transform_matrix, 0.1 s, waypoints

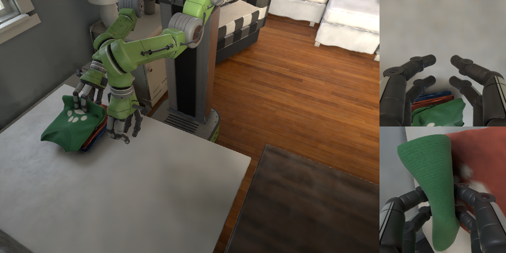R 554 -102 842, 82 4 -58, -57 -3 -82, 5, tips 18 -13 146, 18 8 144, -18 10 145, -18 -10 145. L 610 145 890, 21 0 -98, 98 0 21, 20, tips 19 18 146, 18 -18 147, -18 -19 147, -18 18 146. Base. Camera 941 540 1490, -57 -29 -76, -45 89 0
right matrix: 0.049 -0.575 0.817 0.554 -0.999 -0.026 0.041 -0.102 -0.003 -0.818 -0.575 0.842; gripper: 0.005; thumb: 0.018 -0.013 0.146; index: 0.018 0.008 0.144; middle: -0.018 0.010 0.145; ring: -0.018 -0.010 0.145
left matrix: -0.001 0.977 0.213 0.610 1.000 0.000 0.005 0.145 0.004 0.213 -0.977 0.890; gripper: 0.020; thumb: 0.019 0.018 0.146; index: 0.018 -0.018 0.147; middle: -0.018 -0.019 0.147; ring: -0.018 0.018 0.146
base: 0.000 0.000 0.000

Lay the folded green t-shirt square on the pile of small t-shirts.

right matrix: 0.049 -0.572 0.819 0.548 -0.999 -0.025 0.042 -0.102 -0.003 -0.820 -0.573 0.837; gripper: 0.000; thumb: 0.019 0.002 0.139; index: 0.018 -0.011 0.135; middle: -0.018 -0.011 0.134; ring: -0.018 0.010 0.135
left matrix: -0.001 0.978 0.209 0.610 1.000 0.000 0.006 0.145 0.006 0.209 -0.978 0.890; gripper: 0.021; middle: -0.018 -0.019 0.146; ring: -0.018 0.017 0.147
